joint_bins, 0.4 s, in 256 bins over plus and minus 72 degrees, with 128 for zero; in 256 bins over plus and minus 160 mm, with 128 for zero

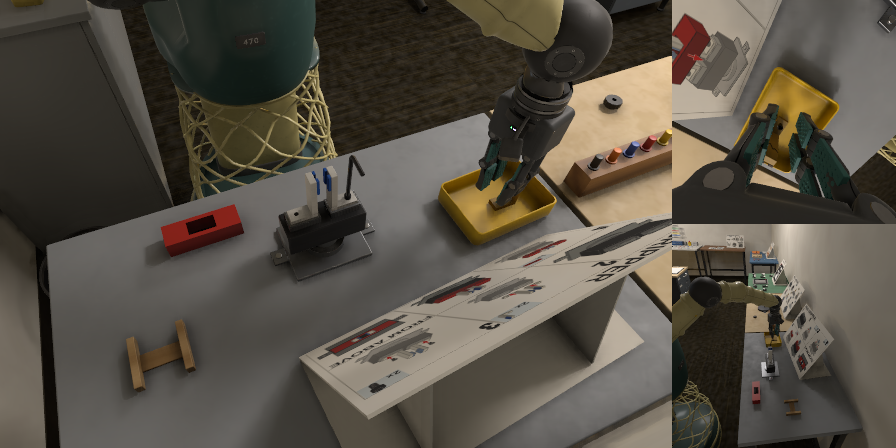R joints 135 -14 45 77 -25 -64 122, 710 281 78, 0 0 -100, -93 -38 0, 26. Torso joints 463. Camera 1069 -88 601, -55 17 -81, 30 96 0

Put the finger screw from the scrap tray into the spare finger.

126 127 127 129 126 131 129 60 129
